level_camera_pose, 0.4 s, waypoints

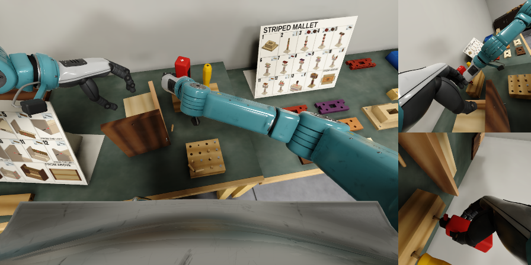R -63 456 454, 25 54 80, -95 -1 31, 37, tips 16 19 124, 21 70 125, 5 71 125. L -197 345 288, 28 96 3, -61 21 -77, 47, tips 15 -16 124, 21 -78 126, 4 -78 125. Base. Head 0 62. Camera 1409, 0 88 47, 100 0 0
R484614363525554580405499531037t500500500i500500500m500500500 L451586322528596503439521423047t500500500i500500500m500500500 B500500500 E500500

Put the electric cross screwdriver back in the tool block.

R484613363526554580405500531042t500498500i501504500m500502500 Li500499500
